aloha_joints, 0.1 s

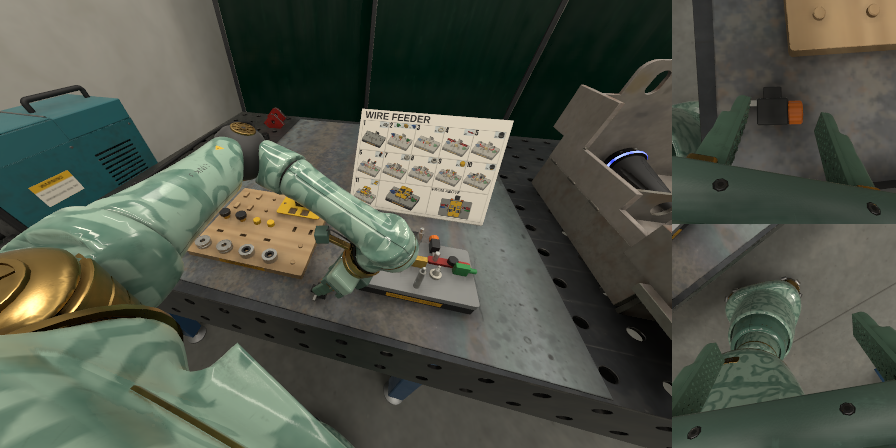R joints 136 50 -88 123 -98 126 -147, 335 -195 333, 0 0 -100, 0 -100 0, 110. L joints 96 33 -107 121 135 -136 55, 359 221 57, -10 53 -84, 99 8 -6, 56. Torso joints 304. Base. Head 35 44. Camera 147 47 493, 59 41 -70, 57 -82 0
[1.679, 0.573, -1.876, 2.113, 2.364, -2.380, 0.960, 0.51, 2.368, 0.872, -1.542, 2.152, -1.704, 2.204, -2.570, 1.00, 0.304, 0.000, 0.000, 0.000, 0.611, 0.769]

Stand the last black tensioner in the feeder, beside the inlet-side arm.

[1.710, 0.513, -1.948, 2.068, 2.392, -2.363, 1.167, 0.51, 2.368, 0.872, -1.541, 2.151, -1.702, 2.204, -2.569, 1.00, 0.304, 0.000, 0.000, 0.000, 0.610, 0.769]
